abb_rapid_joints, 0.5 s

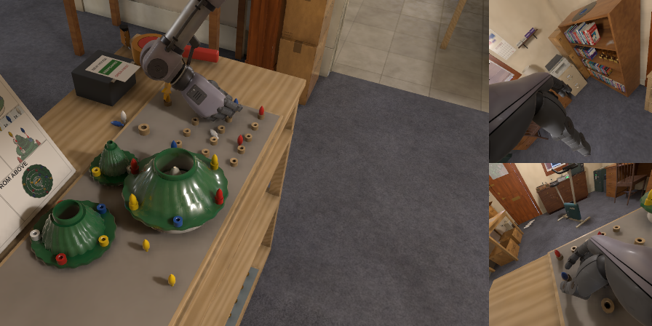R joints -30 37 65 80 -88 -84, -59 -433 898, -75 16 -64, 34 93 -16, 13, tips 15 27 125, 22 66 125, 5 44 74, -11 40 66, -27 37 59. L joints -5 128 127 86 -36 55, 488 386 1467, 0 0 -100, -100 0 0, 96, tips 15 12 123, 26 -105 124, 5 -106 125, -16 -106 122, -40 -102 103. Torso joints 802. Base. Camera 702 97 1614, -60 -38 -71, -59 81 7
T_ROB_R: MoveAbsJ [-29.7,37.0,65.5,80.3,-88.3,-84.0], vmax, fine, tool0;
T_ROB_R: g_MoveTo 13.2;
T_ROB_R: Set_thumb [15.0,26.7,124.6];
T_ROB_R: Set_index [22.2,65.9,125.2];
T_ROB_R: Set_middle [5.0,43.9,74.4];
T_ROB_R: Set_ring [-11.3,40.2,66.2];
T_ROB_R: Set_little [-27.0,37.3,59.4];
T_ROB_L: MoveAbsJ [-5.1,128.4,127.3,86.0,-35.7,54.6], vmax, fine, tool0;
T_ROB_L: g_MoveTo 96.0;
T_ROB_L: Set_thumb [15.0,12.0,123.1];
T_ROB_L: Set_index [25.9,-105.4,124.4];
T_ROB_L: Set_middle [5.0,-106.2,125.3];
T_ROB_L: Set_ring [-16.1,-106.3,121.7];
T_ROB_L: Set_little [-39.7,-102.0,103.2];
Set_torso [802.3];
Set_base [0.0,0.0,0.0];

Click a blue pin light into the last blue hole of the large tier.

T_ROB_R: MoveAbsJ [-44.1,39.3,91.7,68.6,-81.3,-93.0], vmax, fine, tool0;
T_ROB_R: g_MoveTo 13.7;
T_ROB_R: Set_thumb [15.1,26.8,124.6];
T_ROB_R: Set_index [22.1,66.0,125.2];
T_ROB_R: Set_middle [5.0,43.9,74.0];
T_ROB_R: Set_ring [-11.4,40.3,65.8];
T_ROB_R: Set_little [-27.2,37.3,59.5];
Set_base [-0.2,0.0,0.0];
